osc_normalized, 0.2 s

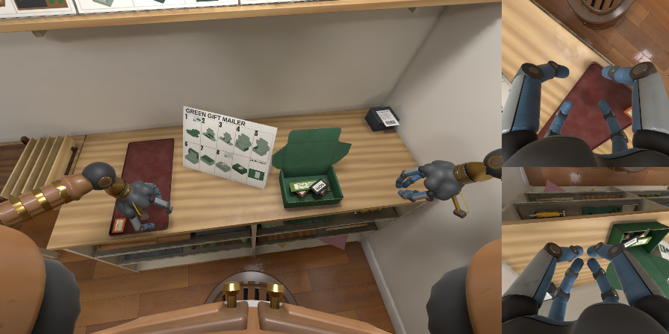R 485 -562 195, 22 28 -93, 56 75 36, 18, tips 0 -19 179, 18 0 178, 0 19 178, -19 0 179. L 413 386 103, 1 -20 -98, -100 2 -1, 90, tips 0 55 179, 55 0 179, 0 -55 179, -55 0 179. Base. Head 1 57. Camera 103 1 923, 54 1 -84, 2 -100 0

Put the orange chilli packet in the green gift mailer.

[0.000, 0.000, 0.000, 0.000, 0.000, 0.000, 0.81, 0.000, 0.000, 0.000, 0.000, 0.000, 0.000, 0.000, 0.000, 0.000, 0.000, 0.000, 0.000, -0.060, 0.320, -0.024, -0.029, 0.008, 0.073, 0.07, 0.000, 0.000, 0.000, 0.000, 0.000, 0.000, 0.000, 0.000, 0.000, 0.000, 0.000, 0.000, 0.000, 0.000, 0.000, 0.000, 0.000]
